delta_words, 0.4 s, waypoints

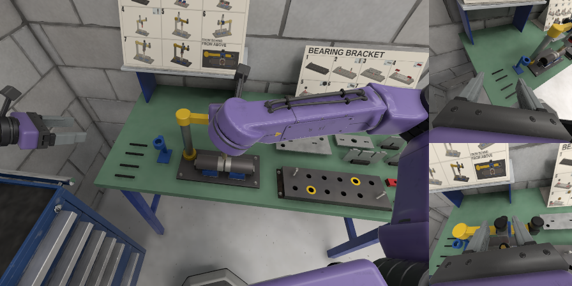R 36 371 397, 0 57 82, 100 0 0, 50. L -391 435 381, 55 62 57, 72 0 -70, 70. Base. Head -11 52. Camera 644, 0 79 61, 100 0 0

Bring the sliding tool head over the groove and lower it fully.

R right 38 up 50 away 14 ccw 4 open 19 L right 0 B500500500
